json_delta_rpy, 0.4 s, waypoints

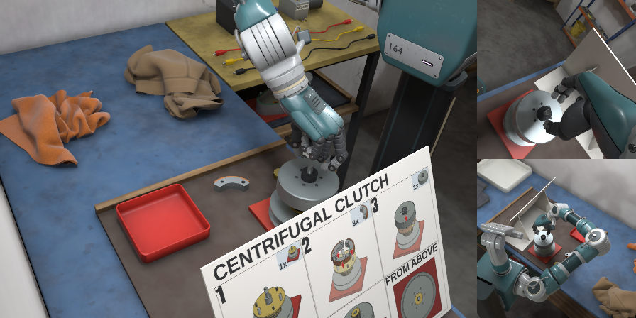R 454 51 185, -1 0 -100, -27 96 0, 41, tips 15 19 124, 24 75 125, 6 74 125, -10 40 66, -21 39 59. Base. Camera 1025 413 743, -55 -52 -66, -73 68 6

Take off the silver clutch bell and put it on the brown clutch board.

{"arm": {"position": {"x": 0.2, "y": 0.9, "z": -22.1}, "rotation": {"roll": 0.1, "pitch": -0.2, "yaw": 0.1}, "thumb": {"thumb_x": 0.1, "thumb_y": 0.4, "thumb_z": -0.7}, "middle": {"middle_x": 0.0, "middle_y": 0.2, "middle_z": 0.1}, "ring": {"ring_x": 0.1, "ring_y": 0.3, "ring_z": -0.5}, "little": {"little_x": 0.3, "little_y": 0.0, "little_z": -0.1}}, "base": {"forward": -0.1, "left": -0.1, "turn_left": 0.0}}
